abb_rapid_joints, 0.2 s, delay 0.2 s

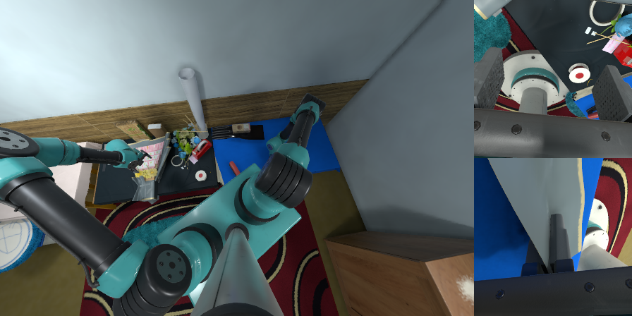R joints 68 86 81 111 -39 -75, 134 -508 28, -56 12 -82, -80 17 58, 2. L joints 8 64 112 -88 20 100, 593 216 299, 1 0 -100, 35 -94 0, 94. Camera 14 -34 1165, 29 -22 -93, -61 -79 0
T_ROB_R: MoveAbsJ [68.1,86.1,81.3,111.3,-39.0,-75.2], vmax, fine, tool0;
T_ROB_R: g_MoveTo 1.6;
T_ROB_L: MoveAbsJ [7.5,64.4,111.6,-87.7,19.7,99.6], vmax, fine, tool0;
T_ROB_L: g_MoveTo 94.0;

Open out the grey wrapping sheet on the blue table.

T_ROB_R: MoveAbsJ [63.6,87.4,82.8,97.6,-44.7,-73.1], vmax, fine, tool0;
T_ROB_R: g_MoveTo 0.4;
